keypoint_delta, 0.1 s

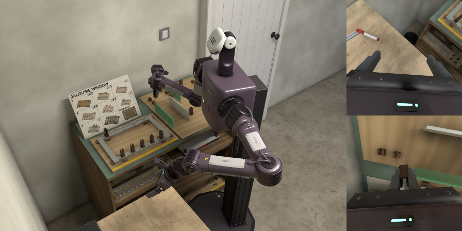R -147 1296 1840, -10 99 10, 75 14 -65, 15. L -112 1159 936, -62 77 17, 27 0 96, 110. Base. Camera 1425, -1 63 78, 100 2 0

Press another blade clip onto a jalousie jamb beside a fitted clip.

R461503455505501484488497511 L500500500 B500500500
